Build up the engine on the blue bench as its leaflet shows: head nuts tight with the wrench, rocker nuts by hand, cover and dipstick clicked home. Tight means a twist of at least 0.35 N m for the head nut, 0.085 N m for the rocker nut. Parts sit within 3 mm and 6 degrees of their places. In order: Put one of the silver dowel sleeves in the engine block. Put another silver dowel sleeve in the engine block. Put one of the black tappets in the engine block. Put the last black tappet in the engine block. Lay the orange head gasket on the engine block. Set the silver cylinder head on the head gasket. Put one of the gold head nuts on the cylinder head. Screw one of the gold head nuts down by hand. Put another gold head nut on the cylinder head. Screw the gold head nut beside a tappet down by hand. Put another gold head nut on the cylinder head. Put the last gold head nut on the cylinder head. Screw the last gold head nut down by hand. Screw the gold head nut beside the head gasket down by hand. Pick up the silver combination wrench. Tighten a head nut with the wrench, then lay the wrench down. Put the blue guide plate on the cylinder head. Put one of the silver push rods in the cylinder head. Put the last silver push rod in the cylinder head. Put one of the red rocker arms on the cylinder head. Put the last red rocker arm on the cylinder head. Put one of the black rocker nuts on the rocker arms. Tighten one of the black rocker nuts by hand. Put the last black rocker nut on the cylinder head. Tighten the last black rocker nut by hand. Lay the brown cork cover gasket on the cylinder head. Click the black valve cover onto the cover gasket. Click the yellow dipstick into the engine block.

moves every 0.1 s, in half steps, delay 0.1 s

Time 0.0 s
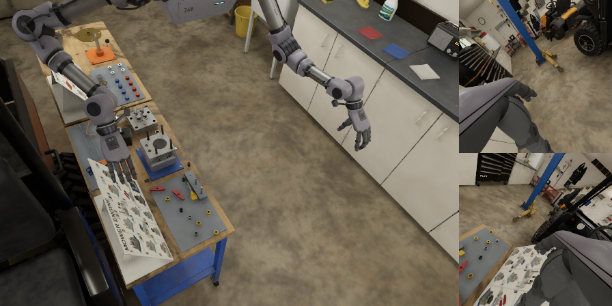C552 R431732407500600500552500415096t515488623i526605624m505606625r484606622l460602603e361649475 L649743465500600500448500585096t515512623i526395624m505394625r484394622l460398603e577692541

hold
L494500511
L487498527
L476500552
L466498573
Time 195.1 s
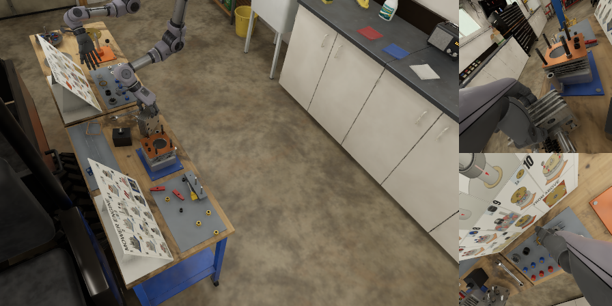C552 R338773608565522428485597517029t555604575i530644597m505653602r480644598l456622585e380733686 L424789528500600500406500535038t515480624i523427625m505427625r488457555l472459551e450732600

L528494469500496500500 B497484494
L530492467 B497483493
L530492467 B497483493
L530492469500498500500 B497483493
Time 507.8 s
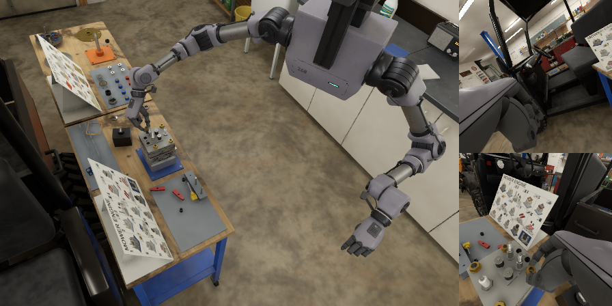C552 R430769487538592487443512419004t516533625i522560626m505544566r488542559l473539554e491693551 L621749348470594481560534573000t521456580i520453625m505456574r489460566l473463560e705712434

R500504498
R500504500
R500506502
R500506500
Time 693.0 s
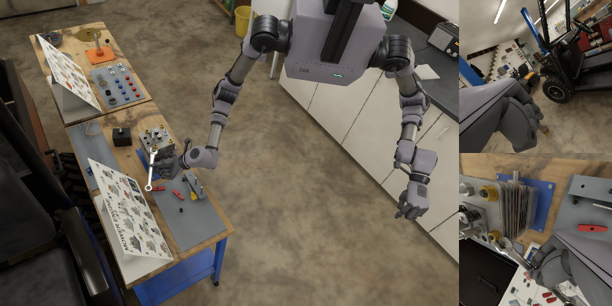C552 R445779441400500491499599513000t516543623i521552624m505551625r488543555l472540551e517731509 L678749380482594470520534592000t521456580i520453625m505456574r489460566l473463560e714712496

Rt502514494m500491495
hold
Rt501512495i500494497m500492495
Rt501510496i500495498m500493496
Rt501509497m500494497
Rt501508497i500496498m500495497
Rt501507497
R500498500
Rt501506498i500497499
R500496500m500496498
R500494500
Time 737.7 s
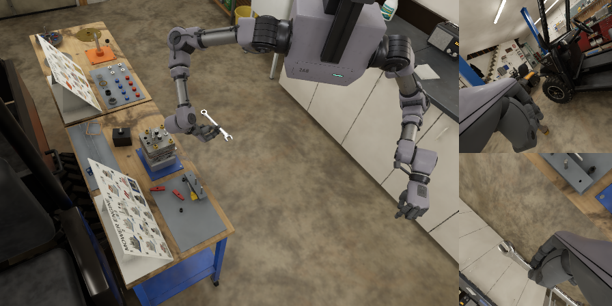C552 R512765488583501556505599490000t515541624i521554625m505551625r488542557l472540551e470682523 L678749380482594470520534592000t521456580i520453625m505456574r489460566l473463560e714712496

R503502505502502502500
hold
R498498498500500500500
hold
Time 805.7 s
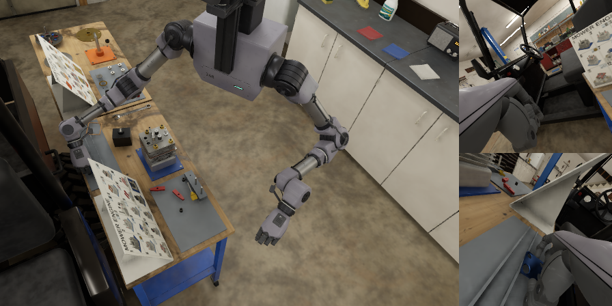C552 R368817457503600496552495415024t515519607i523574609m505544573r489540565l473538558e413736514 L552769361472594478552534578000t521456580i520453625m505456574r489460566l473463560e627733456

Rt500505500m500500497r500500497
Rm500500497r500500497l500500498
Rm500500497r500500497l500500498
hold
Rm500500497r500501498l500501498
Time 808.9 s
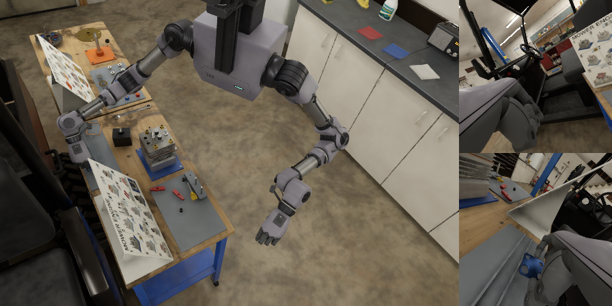C552 R368808457504600495552494415023t515521608i523573609m505545564r488542557l472539553e413735521 L552769361472594478552534578000t521456580i520453625m505456574r489460566l473463560e627733456

R499450504498516500500
R501466506498524500500
R501474506498530500500
R499476506498532500500
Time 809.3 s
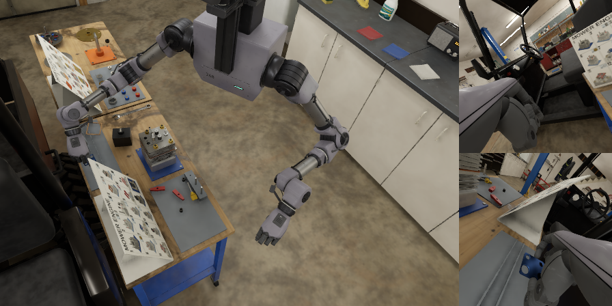C552 R368799458502600495541494409023t515521608i523573609m505545564r488542557l472539553e411732533 L552769361472594478552534578000t521456580i520453625m505456574r489460566l473463560e628733456

R497476507498532502500
R497478507498530502500
R499478506498530500500
R499478506498530500500
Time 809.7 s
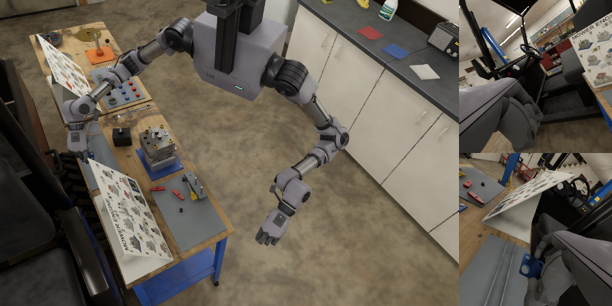C552 R368794459500600494519494402023t515521608i523573609m505545564r488542557l472539553e411728544 L552769361472594478552534578000t521456580i520453625m505456574r489460566l473463560e628733456

R497478507498530502500
R497476507498532502500
R499476506498530502500
R499478506498530502500
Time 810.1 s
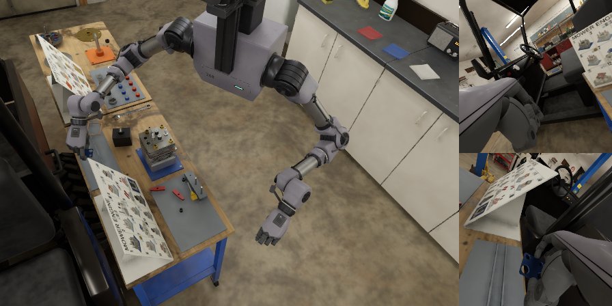C552 R367789460497600493497493400023t515521608i523573609m505545564r488542557l472539553e411724552 L552769361472594478552534578000t521456580i520453625m505456574r489460566l473463560e628733456

R499478506500530500500
R499478506500532500500
R499478504498532502500
R499478504498532502500
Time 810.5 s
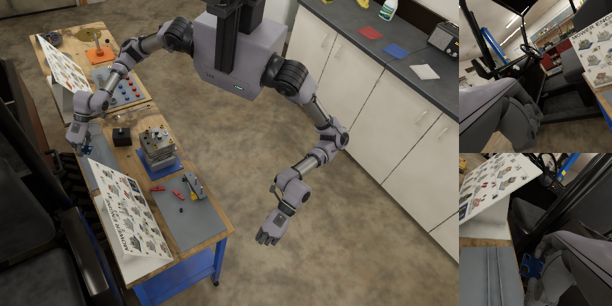C552 R367785461495600494475493403023t515521608i523573609m505545564r488542557l472539553e412721557 L552769361472594478552534578000t521456580i520453625m505456574r489460566l473463560e628733456

R499478506498530502500
R499476506498530502500
R499476506498532502500
R499478506498532500500
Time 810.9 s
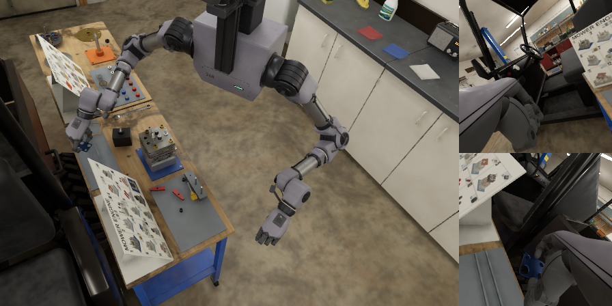C552 R367780463492600494455491411023t515521608i523573609m505545564r488542557l472539553e413719561 L552769361472594478552534578000t521456580i520453625m505456574r489460566l473463560e628733456

R499480504498530500500
R497478505500530502500
R499476506500532502500
R499476506500530502500
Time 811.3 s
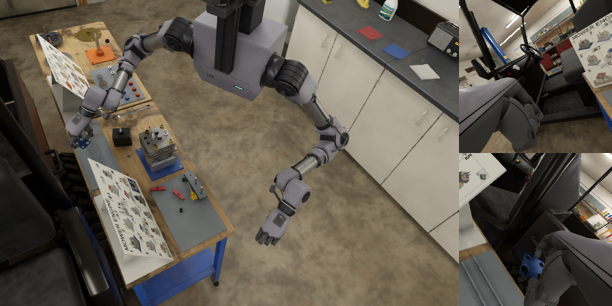C552 R366775464490599496436490424023t515521608i523573609m505545564r488542557l472539553e415720562 L552769361472594478552534578000t521456580i520453625m505456574r489460566l473463560e627733456

R499478504498530502500
R497478505498530502500
R499480504500528500500
R499482504500524500500
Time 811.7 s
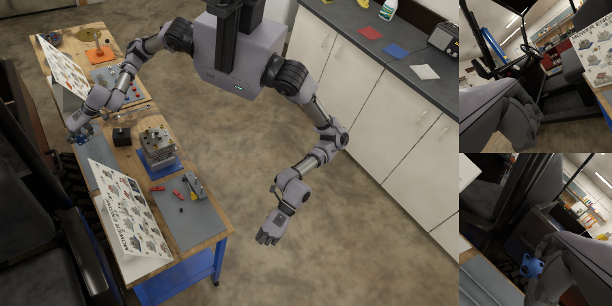C552 R366771465488599497421489439023t515521608i523573609m505545564r488542557l472539553e417723560 L552769361472594478552534578000t521456580i520453625m505456574r489460566l473463560e627733456

R498486502500518500500
R498492502500512502500
R500494502
hold
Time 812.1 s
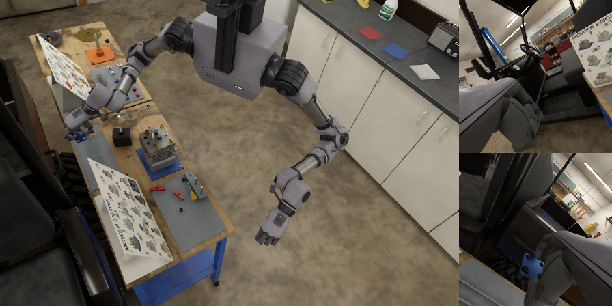C552 R366768466487599498415488449023t515521608i523573609m505545564r488542557l472539553e418727558 L552769361472594478552534578000t521456580i520453625m505456574r489460566l473463560e627733456

hold
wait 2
R500490500e498490498 L500490500e500490500
R498472500e498474498 L500474500e500474500
R498456500t502504499i500496500l500500499e498458498 L500458500e502458500
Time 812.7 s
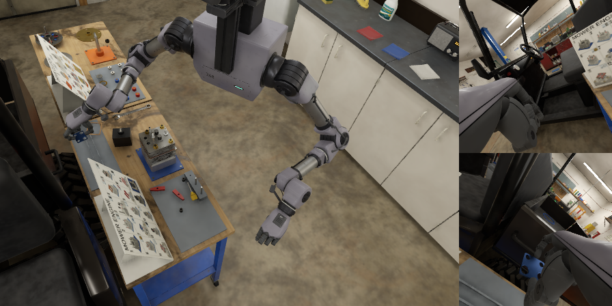C552 R366767466487599498415488449023t515521608i523573609m505545564r488542557l472539553e419726558 L552769361472594478552534578000t521456580i520453625m505456574r489460566l473463560e628732456

R500452500e498452500 L500452500e502452498
R500454500e500454500 L500454500e500454500
R500466500e503468497 L500466500e497466503
hold
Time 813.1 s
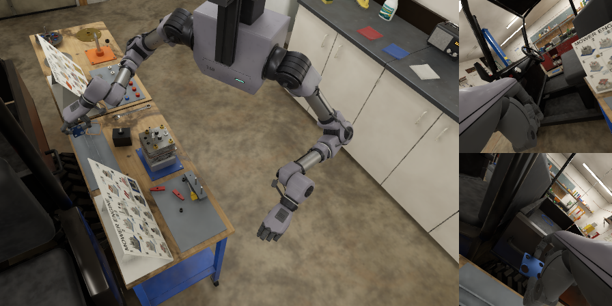C552 R366758466487599498415488449022t516522608i523574610m505545564r488542557l472539552e418717558 L552759361472594478552534578000t521456580i520453625m505456574r489460566l473463560e628723455

hold
hold
hold
R500498500
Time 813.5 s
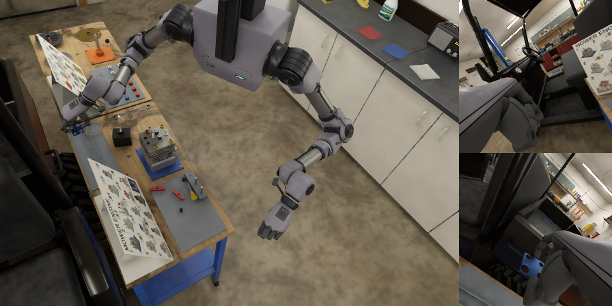C552 R366756466487599498415488449022t516522608i523574611m505545564r488542557l472539552e419715558 L552757361472594478552534578000t521456580i520453625m505456574r489460566l473463560e627721456

hold
B498505499
Rt499503500i499495498 B495513498
B491524495
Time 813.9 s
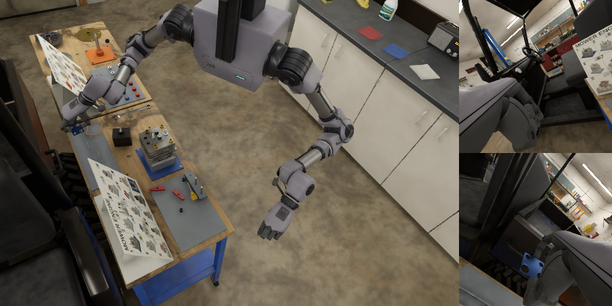C552 R366755466487599498415488449022t516522608i523574611m505545564r488542557l472539552e419715558 L552758361472594478552534578000t521456580i520453625m505456574r489460566l473463560e628721455

B487534493
B483543492
B480551491
B479557489
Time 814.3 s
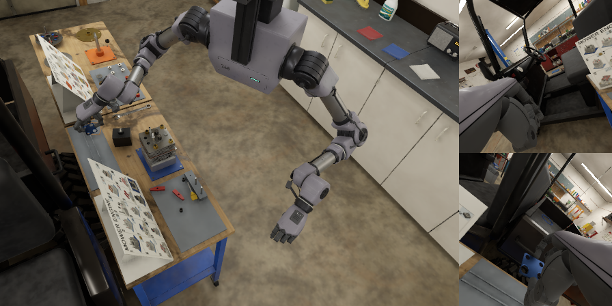C552 R382756467487599498414488451022t515521608i523573610m505545564r488542557l472539552e433715558 L566757359472594479554534577000t521456580i520453625m505456574r489460566l473463560e641721452

B478561488
B476565487
B475567487
B475567487
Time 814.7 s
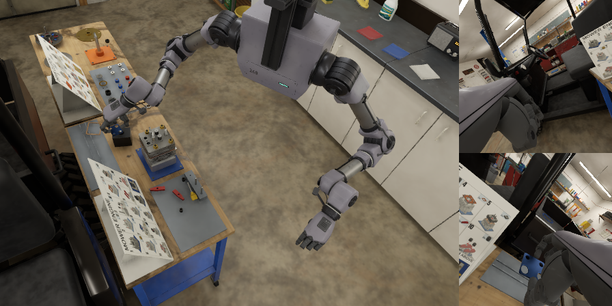C552 R408756468487599499412488454022t515521608i523573610m505545564r488542557l472539552e462715557 L588757353471594480556534575000t521456580i520453625m505456574r489460566l473463560e665721445

B476564487
B477561488
B478558489
B481550490
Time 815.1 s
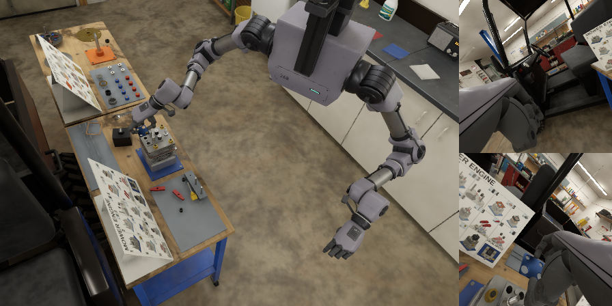C552 R435756469487599499410488457022t515521608i523573610m505545564r488542557l472539552e493715556 L611757347471594481559534573000t521456580i520453625m505456574r489460566l473463560e692721435

B484543491
B487534493
B490525495
B494515497
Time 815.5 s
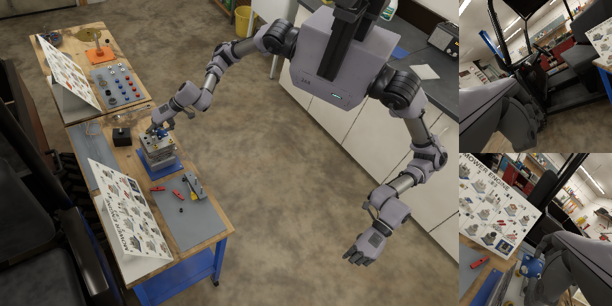C552 R452756468487599500409488459022t515521608i523573610m505545564r488542557l472539552e514715554 L625757343470594482561534572000t521456580i520453625m505456574r489460566l473463560e710721428

hold
hold
hold
hold
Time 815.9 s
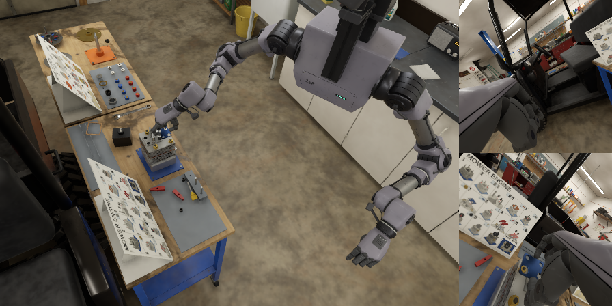C552 R455756468487599500409488460022t515521608i523573610m505545564r488542557l472539552e518715554 L627757342470594482561534572000t521456580i520453625m505456574r489460566l473463560e714721427

hold
hold
R493500504
R483500508
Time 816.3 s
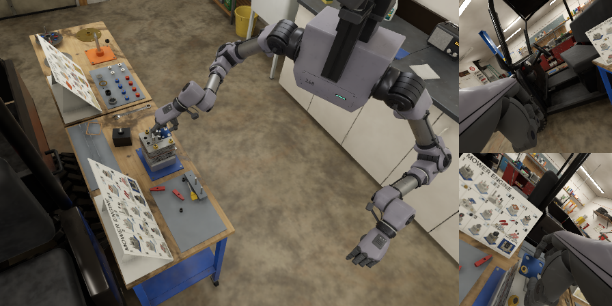C552 R455756468487599500409488460022t515521608i523573610m505545564r488542557l472539552e518715554 L627757342470594482561534572000t521456580i520453625m505456574r489460566l473463560e713721427

R470500513500502498500
R461502517
R457504517498502498500
R459504517
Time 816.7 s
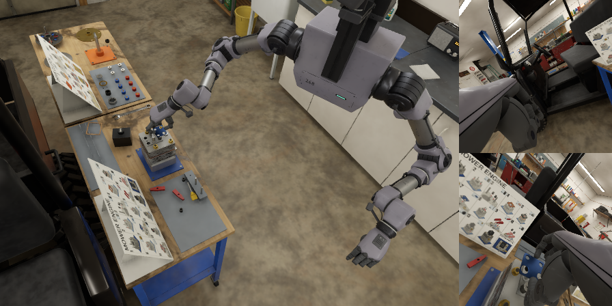C552 R448756471488599500409489461022t515521608i523573610m505545564r488542557l472539552e513709555 L627757342470594482561534572000t521456580i520453625m505456574r489460566l473463560e714721427

R459504517498502498500
R459502517
R462504514
R470508511500502500500
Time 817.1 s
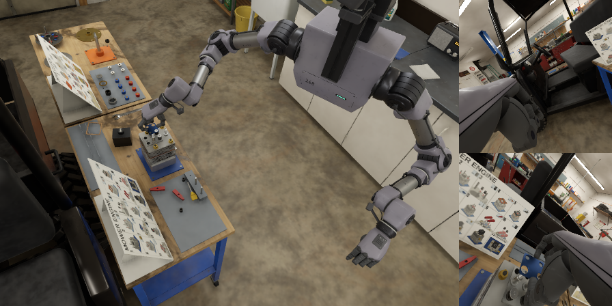C552 R440757475489599499408489462022t515521608i523573610m505545564r488542557l472539552e508702557 L627757342470594482561534572000t521456580i520453625m505456574r489460566l473463560e714721427

R481512506
R490514502
R498510500
hold
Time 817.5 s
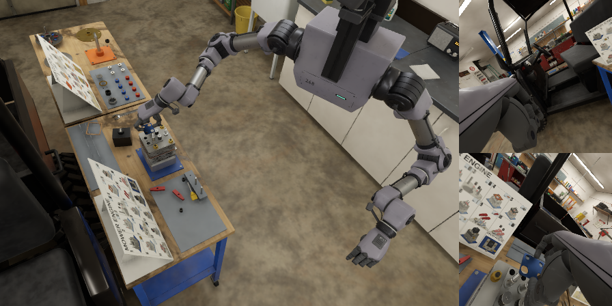C552 R436759476489599498408489462022t515521608i523573610m505545564r488542557l472539552e509704555 L627757342470594482561534572000t521456580i520453625m505456574r489460566l473463560e714721427

hold
hold
R500504500496500499500
R500508502493500497500
R499514504493498497500
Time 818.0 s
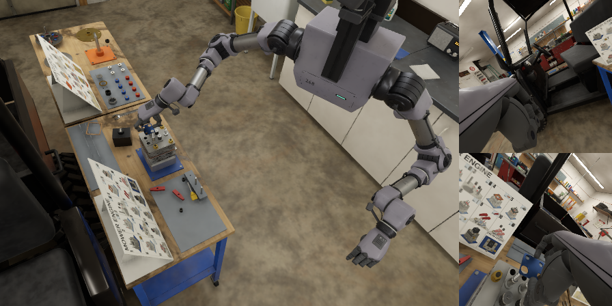C552 R436760476489599497408489462022t515521608i523573610m505545564r488542557l472539552e509705555 L627757342470594482561534572000t521456580i520453625m505456574r489460566l473463560e714721427

R499518504494498499500
R500522502
R502524502
R502522500
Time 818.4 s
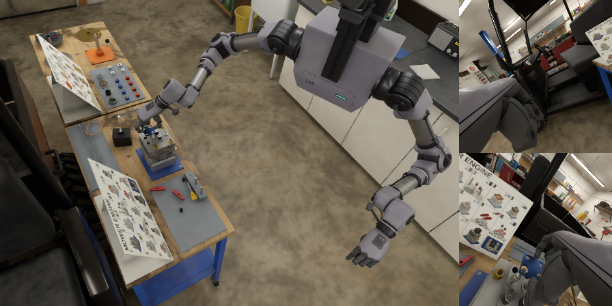C552 R436764476490599494408489462022t515521608i523573610m505545564r488542557l472539552e510705556 L627757342470594482561534572000t521456580i520453625m505456574r489460566l473463560e714721427

R500522500
R500516500
R500512500
hold
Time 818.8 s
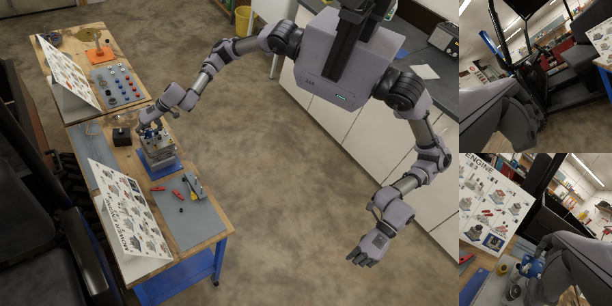C552 R436768476490599493408489462022t515521608i523573610m505545564r488542557l472539552e513711554 L627757342470594482561534572000t521456580i520453625m505456574r489460566l473463560e714721427

hold
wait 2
R500502500
R500504500502500502500
R500504500502498502500
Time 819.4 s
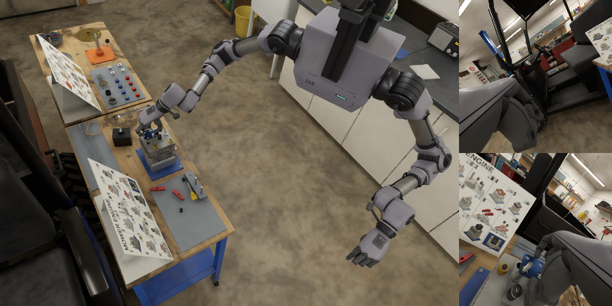C552 R436769476490599493408488462022t515521608i523573610m505545564r488542557l472539552e514712553 L627757342470594482561534572000t521456580i520453625m505456574r489460566l473463560e714721427

hold
R498504500
hold
R500508500
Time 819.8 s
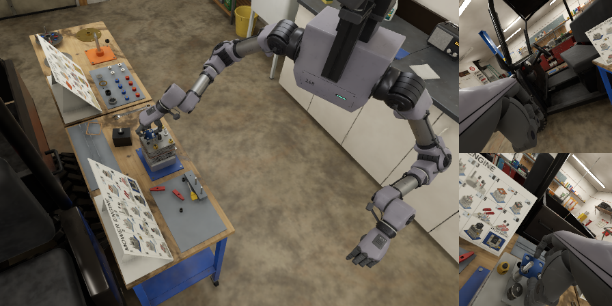C552 R436769476490599494409488461022t515521608i523573610m505545564r488542557l472539552e514713553 L627757342470594482561534572000t521456580i520453625m505456574r489460566l473463560e714721427

R502510500t501503499i500497499
R502514500t501503500
R500516502i500498500m500499501
R499516504t501504500
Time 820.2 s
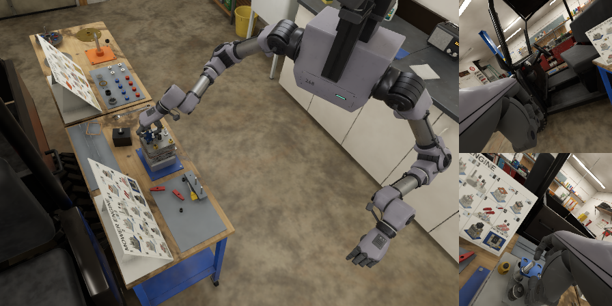C552 R436770476489599494409488461018t515523607i523568608m505546563r488542557l472539552e515714552 L627757342470594482561534572000t521456580i520453625m505456574r489460566l473463560e714721427

R498516509i500498500
R496514509t501505500
R496516509i500498500r500500501
Rt501505500
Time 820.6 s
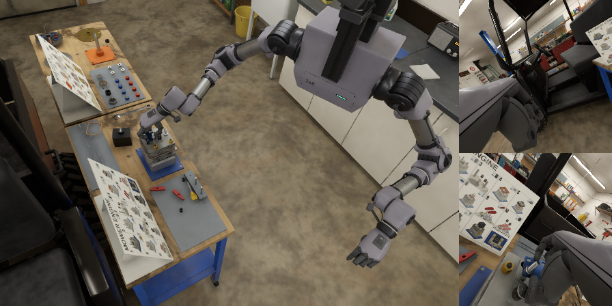C552 R437771475489599495409488461016t515524607i523566608m505545564r488543556l472539552e516716550 L627757342470594482561534572000t521456580i520453625m505456574r489460566l473463560e714721427

Ri500499500
R494514511t501506500i500499500
R494514511
Ri500499500
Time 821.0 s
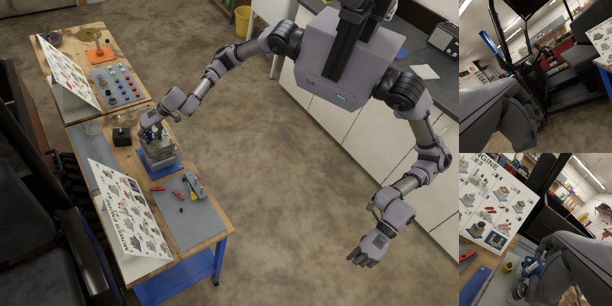C552 R437771475489599495409488461014t515525607i522564608m505545564r488543557l472539552e516716550 L627757342470594482561534572000t521456580i520453625m505456574r489460566l473463560e714721427

R496508509t500504500i500501500m500499503r500498502l500500502
R497500507t500501500i500503501m500499507r500497506l500499505
R497492505t500499501i500505502m500499508r500499506l501498506
R499484504t501498501m500500507r500499506l500499506
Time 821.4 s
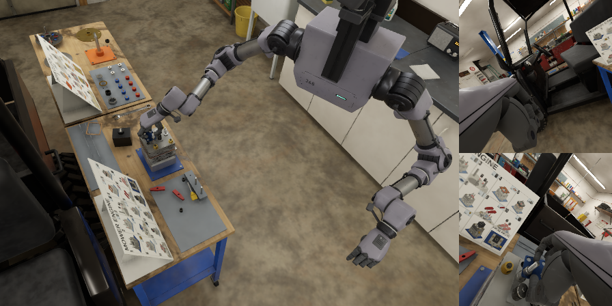C552 R437771475489599496409488461012t515526608i523564608m505543567r488541559l473539554e516716551 L627757342470594482561534572000t521456580i520453625m505456574r489460566l473463560e714721427

R499474504r500499505
R499468504i500501500
R500470500m500500501
R500478500500500500500
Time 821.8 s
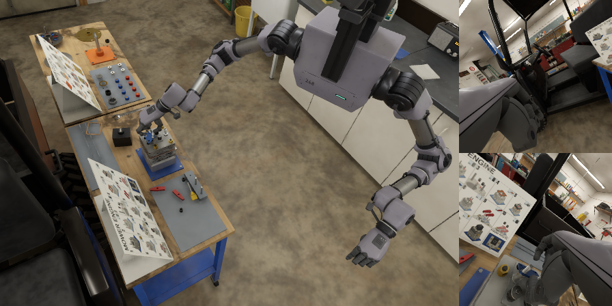C552 R437766476489599495409488461016t516525609i523568610m505543574r489540566l473538560e513711554 L627757342470594482561534572000t521456580i520453625m505456574r489460566l473463560e714721427

R500488500
hold
hold
hold
hold
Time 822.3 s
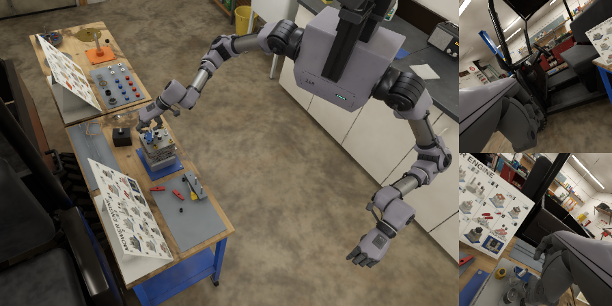C552 R437763475489599495409488461016t516524609i523568610m505543574r489540566l473538560e511707555 L627757342470594482561534572000t521456580i520453625m505456574r489460566l473463560e714721427

R500486500
R496470499500498500500
R480458492501490496500
R464460483505482493500
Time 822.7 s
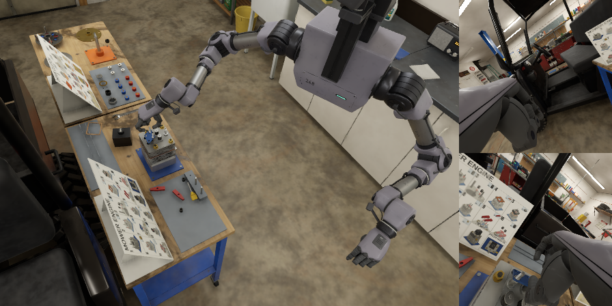C552 R436759475489599495409488460016t516524609i523568610m505543574r489540566l473538560e509703556 L627757342470594482561534572000t521456580i520453625m505456574r489460566l473463560e714721427

R451458474506472491500
R453462471504466491500
R458462474503464493500
R467464478503464495500
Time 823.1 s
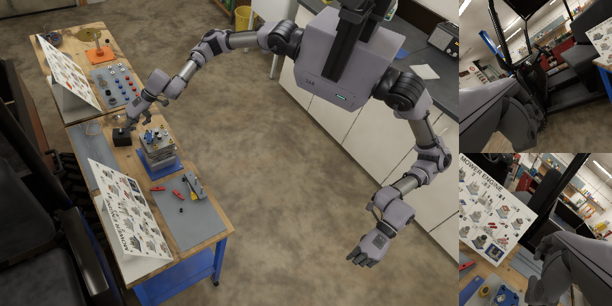C552 R427751470497600497419495442016t516524609i523568610m505543574r489540566l473538560e501698551 L627757342470594482561534572000t521456580i520453625m505456574r489460566l473463560e714721427

R473468481501462496500
R480474482500462498500
R485478487500462500500
R492482490500460500500
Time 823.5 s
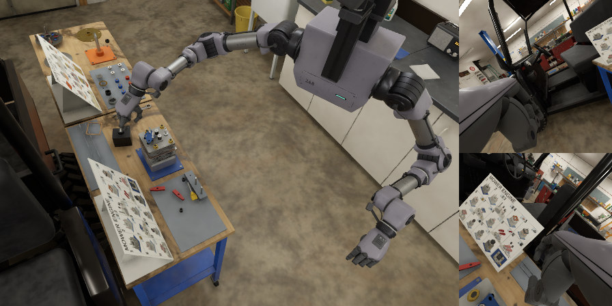C552 R422745466500600497437498423016t516524609i523568610m505543574r489540566l473538560e497698544 L627757342470594482561534572000t521456580i520453625m505456574r489460566l473463560e714721427

R497486495500462500500
R500492498500462500500
R504496499500462502500
R506500501500462502500
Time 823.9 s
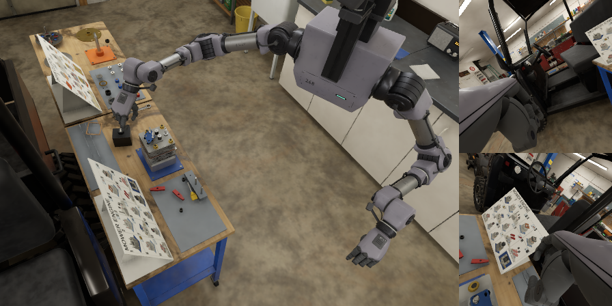C552 R422743465501600497460498408016t516524609i523568610m505543574r489540566l473538560e494697540 L627757342470594482561534572000t521456580i520453625m505456574r489460566l473463560e714721427

R511504504500462502500
R513506505500462502500
R516510509502462502500
R519514512502462500500
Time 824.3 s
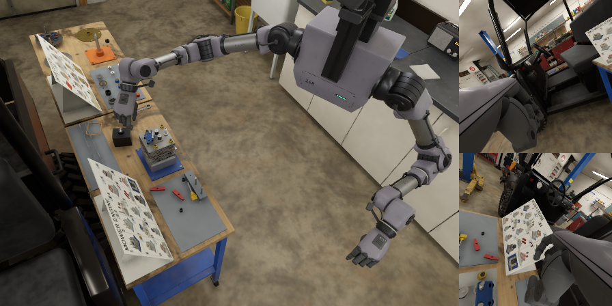C552 R424743466499600497487497401016t516524609i523568610m505543574r489540566l473538560e492697537 L627757342470594482561534572000t521456580i520453625m505456574r489460566l473463560e714721427

R522520516502462498500
R524522517500462498500
R527526519500462498500
R529528522502464498500
